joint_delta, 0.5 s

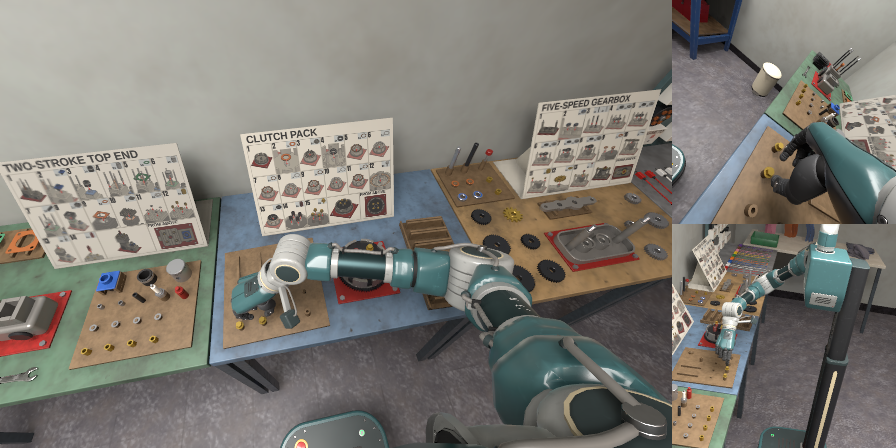R joints 45 24 -79 100 62 -53 -23, 387 116 872, 1 0 -100, -2 100 0, 12, tips 14 28 124, 15 66 125, 6 44 74, -10 40 66, -22 40 59. Torso joints 815. Base. Head -11 53. Camera 126 -17 1528, 59 -11 -80, -19 -98 0

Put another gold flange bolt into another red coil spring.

R487491479457499539476499t500500500i500500500m500500500r500500500l500500499 B500500500
